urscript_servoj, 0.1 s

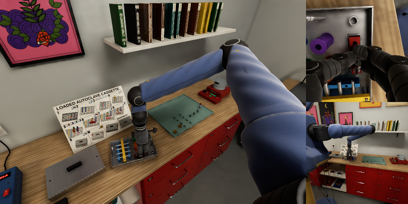R joints 98 41 -116 121 -69 -3 3, 603 -191 57, -5 1 -100, -97 25 5, 0, tips 0 -13 176, 15 2 174, -15 14 178. Torso joints 780. Base. Camera 137 -43 752, 73 -34 -59, -42 -91 0
servoj([1.7161, 0.7080, -2.0298, 2.1188, -1.2055, -0.0472, 0.0469])
rq_move(255)
set_thumb([0.000, -0.013, 0.176])
set_index([0.015, 0.002, 0.174])
set_middle([-0.015, 0.014, 0.178])
set_torso([0.780])
set_base([0.000, 0.000, 0.0000])

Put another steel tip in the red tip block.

servoj([1.7143, 0.7107, -2.0281, 2.1135, -1.2031, -0.0374, 0.0394])
set_thumb([0.000, -0.004, 0.172])
set_index([0.015, 0.001, 0.173])
set_middle([-0.015, 0.000, 0.172])
set_base([0.000, 0.000, -0.0005])
